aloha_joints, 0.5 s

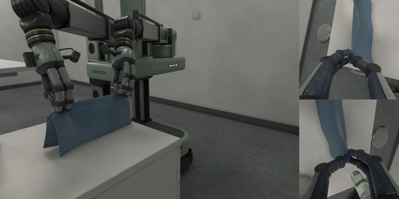R joints 57 95 242 17 -84 -59, 492 -725 716, 35 1 -94, 94 4 35, 0, tips 0 -6 142, 12 5 144, -12 7 145. L joints -61 92 260 -9 -57 63, 478 -532 714, 40 -44 -81, -91 -9 -40, 0, tips 0 7 147, 12 -4 148, -12 -6 147. Torso joints 377. Camera 968 -923 857, -67 70 -26, 73 69 -2
[-1.063, 1.608, 0.260, -0.162, -0.994, 1.103, 0.00, 0.000, 0.007, 0.147, 0.012, -0.004, 0.148, -0.012, -0.006, 0.147, 0.999, 1.661, 0.242, 0.301, -1.472, -1.037, 0.00, 0.000, -0.006, 0.142, 0.012, 0.005, 0.144, -0.012, 0.007, 0.145, 0.377]

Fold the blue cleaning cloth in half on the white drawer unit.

[-0.975, 1.601, 0.271, -0.225, -0.837, 0.893, 0.00, 0.000, -0.015, 0.135, 0.012, 0.014, 0.138, -0.012, 0.010, 0.139, 0.972, 1.642, 0.240, 0.532, -1.296, -1.027, 0.00, 0.000, 0.011, 0.132, 0.012, -0.008, 0.137, -0.012, -0.009, 0.137, 0.377]
